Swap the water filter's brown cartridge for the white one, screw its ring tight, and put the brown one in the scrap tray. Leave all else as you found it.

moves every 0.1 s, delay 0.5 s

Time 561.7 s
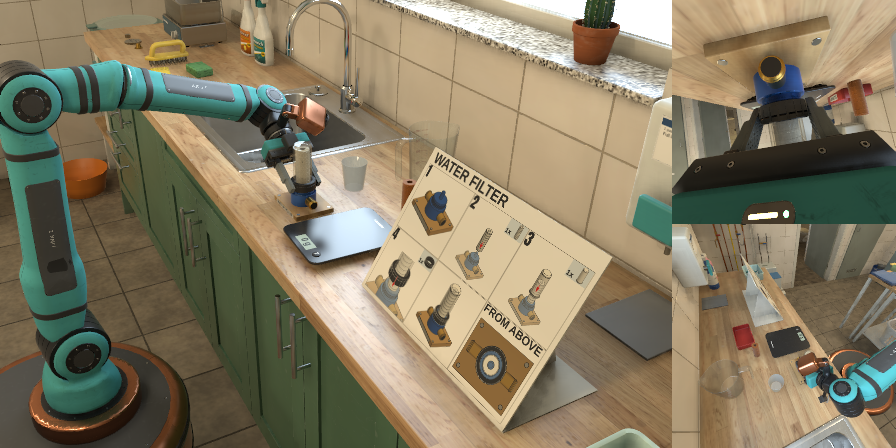C530 R483678602541557429586500550058

R500499500500500499518
hold
R500498500
R499497499
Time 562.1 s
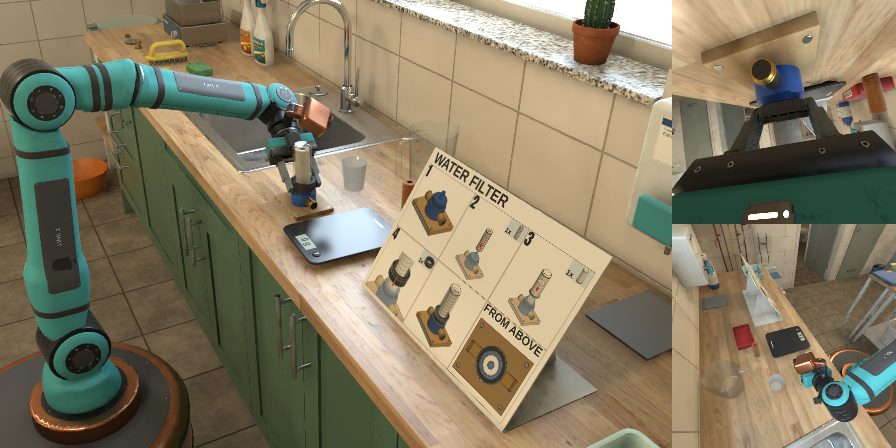C530 R483678602533557425592500540058

hold
R499498499500498500500
R499499499500495500500
R500499500500490500500
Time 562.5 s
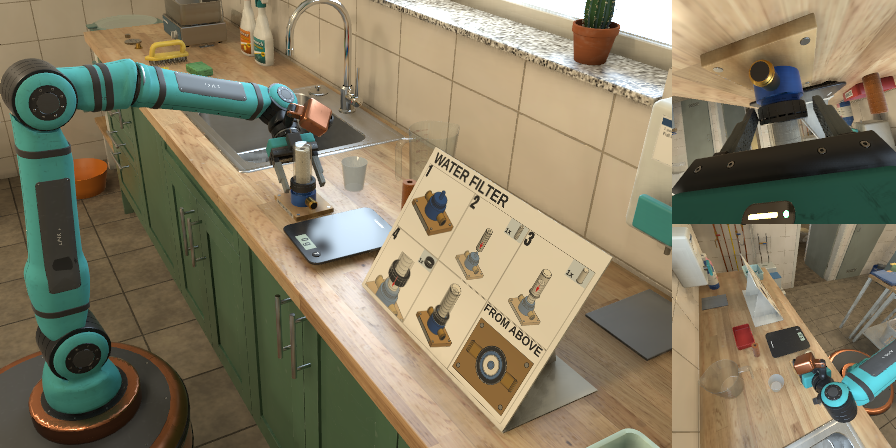C530 R483679602532557424592500539076

R500499500500486500500
R501500501500482500500
R501499501500479500500
R501500501501478500500
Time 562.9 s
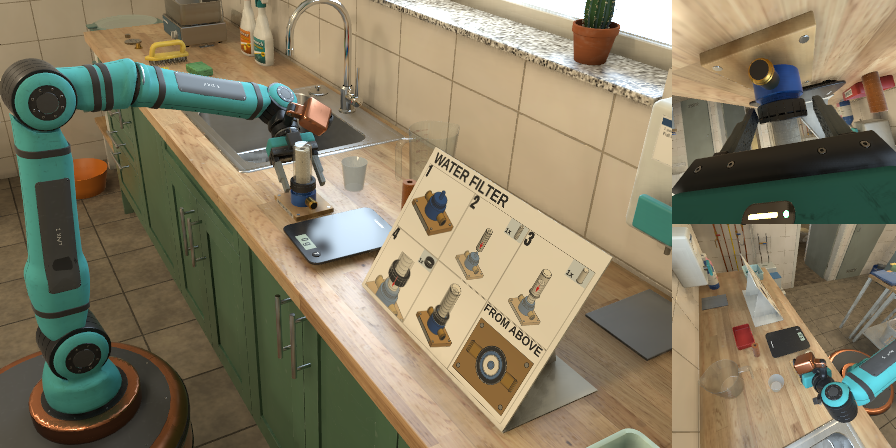C530 R483678602533557425592500540076

R501499501501478500500
R501499501501478500500
R501499502500477500500
R501498502500477500500
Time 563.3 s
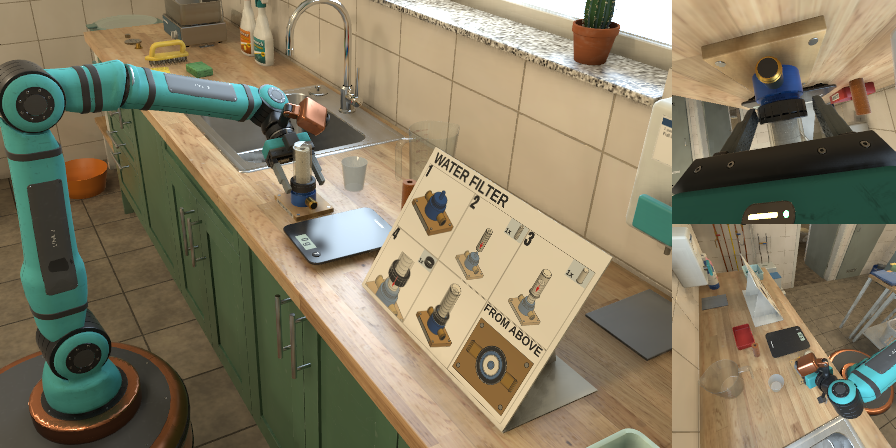C530 R484678602542557429586500551076

R500499502500477500500
R500499502501478500500
R500499501501478499500
R500499501501478500500
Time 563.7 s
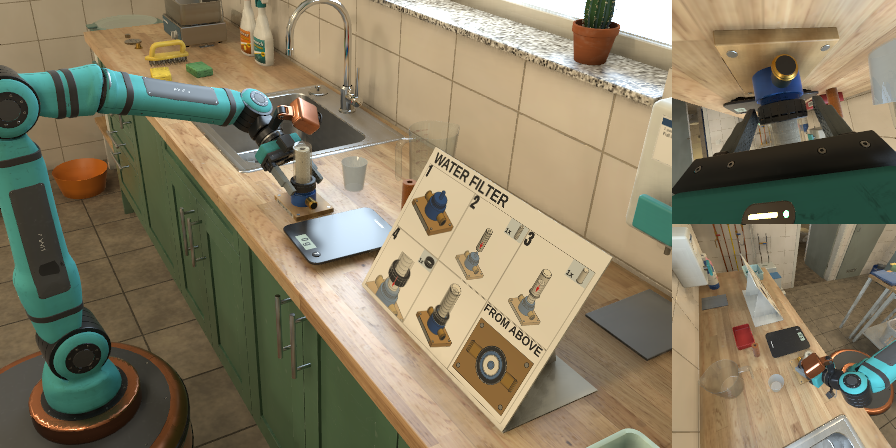C530 R484679603561557445567500574076

R500499501501477500500
R500499502501477500500
R499499502501478500500
R499498503500479500500
